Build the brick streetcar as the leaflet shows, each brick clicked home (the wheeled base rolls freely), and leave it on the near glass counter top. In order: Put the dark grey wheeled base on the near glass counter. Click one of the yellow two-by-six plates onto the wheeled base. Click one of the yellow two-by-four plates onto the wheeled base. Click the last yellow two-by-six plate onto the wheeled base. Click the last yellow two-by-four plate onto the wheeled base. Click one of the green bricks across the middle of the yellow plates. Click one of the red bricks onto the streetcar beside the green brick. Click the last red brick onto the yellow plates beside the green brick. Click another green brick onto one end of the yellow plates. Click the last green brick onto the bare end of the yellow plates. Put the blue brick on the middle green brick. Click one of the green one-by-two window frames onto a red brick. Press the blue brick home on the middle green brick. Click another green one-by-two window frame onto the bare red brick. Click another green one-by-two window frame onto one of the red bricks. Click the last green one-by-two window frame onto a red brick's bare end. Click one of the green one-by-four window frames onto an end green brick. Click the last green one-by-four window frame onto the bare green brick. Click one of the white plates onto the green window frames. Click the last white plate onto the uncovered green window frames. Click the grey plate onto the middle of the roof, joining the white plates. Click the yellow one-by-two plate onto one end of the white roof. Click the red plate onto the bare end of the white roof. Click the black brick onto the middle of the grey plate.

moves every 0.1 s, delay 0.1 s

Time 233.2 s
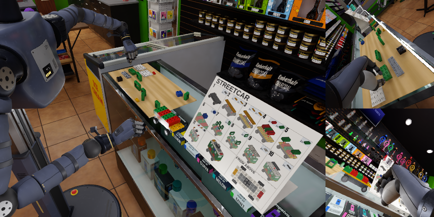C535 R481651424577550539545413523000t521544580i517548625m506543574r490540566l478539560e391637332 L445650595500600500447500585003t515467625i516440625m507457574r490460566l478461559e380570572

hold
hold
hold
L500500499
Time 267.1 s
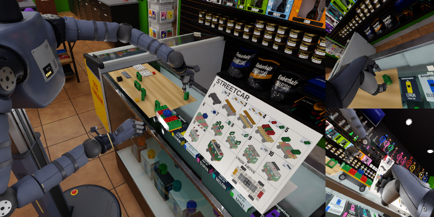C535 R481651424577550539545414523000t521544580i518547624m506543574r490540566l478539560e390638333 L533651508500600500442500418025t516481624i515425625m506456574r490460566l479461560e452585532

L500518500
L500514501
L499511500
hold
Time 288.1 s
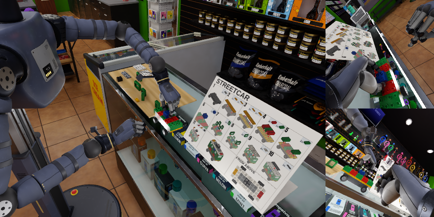C535 R481652424577550539545414523000t521544580i518547624m506543574r490540566l478539560e390638332 L505651452500600500443500582019t512477624i515431625m507456565r490458559l478459553e449583537

L500481500t502503500m500500506r500502503l501502503
L500477501i500497500m500500506r500502504l500500503
L498476506m500500505r500502503l500500502e497486507
L495478514500501500500r500500502l500500502e492486513
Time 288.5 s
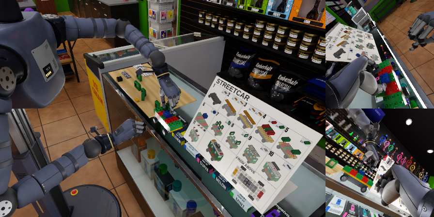C535 R481652424577550539545414523000t521544580i518547624m506543574r490540566l478539560e390637332 L505643453500600499443500582025t514481624i515426625m507456571r490460562l478460556e449580538

L490484527500502500500t501500500r500500502e483491522
L486490539500503500500e475495528
L483496547500504500500r500500502l501500501e468496532
L482501550500504500500r500499501
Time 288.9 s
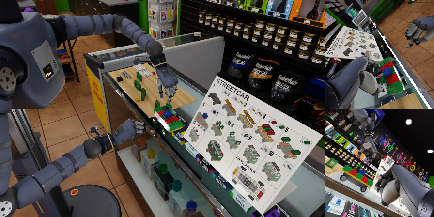C535 R481652424577550539545414523000t521544580i518547624m506543574r490540566l478539560e390637332 L502636463500600500445500583025t515481624i515426625m507456574r490461565l478460558e442576547

L482509547500503501500r500499501
L485515540500503501500l500501501
L491522526
L496527513
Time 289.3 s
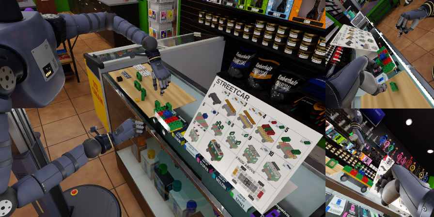C535 R481651424577550539545414523000t521544580i518547624m506543574r490540566l478539560e390637332 L494639483500600499449501586025t515481624i515426625m507456574r490460566l479460559e428576559

L499526504
L500520501
L500511499
hold
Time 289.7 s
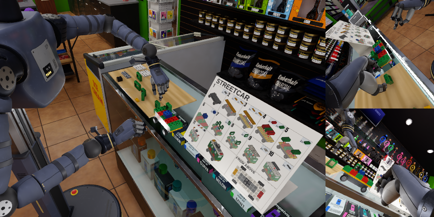C535 R481652424577550539545414523000t521544580i518547624m506543574r490540566l478539560e390637332 L493649486500600499450500586025t515481624i515426625m507456574r490460566l478461560e426580559

hold
hold
L500508500
L500516500e503502498
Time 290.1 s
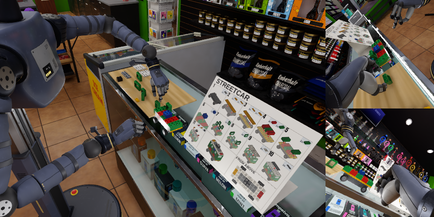C535 R481652424577550539545414523000t521544580i518547624m506543574r490540566l478539560e390637333 L493650486500600500450500586025t515481624i515426625m507456574r490460566l478461560e426581559

L500520500
L501517501
L499514500
L499510500
